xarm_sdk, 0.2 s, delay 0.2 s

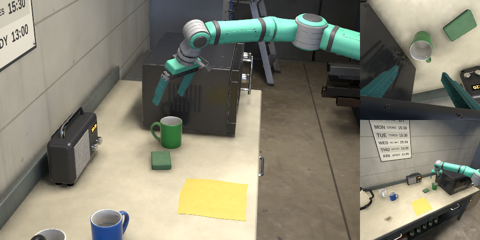R 920 -74 189, 36 -25 -90, 57 82 0, 112. Camera 632 1539 852, 14 -90 -42, -99 -16 2
arm.set_servo_cartesian([920.0, -74.1, 188.8, -179.8, 26.1, 145.3])
arm.set_gripper_position(743)

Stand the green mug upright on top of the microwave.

arm.set_servo_cartesian([917.3, -73.6, 106.5, -179.8, 26.1, 145.5])
arm.set_gripper_position(723)
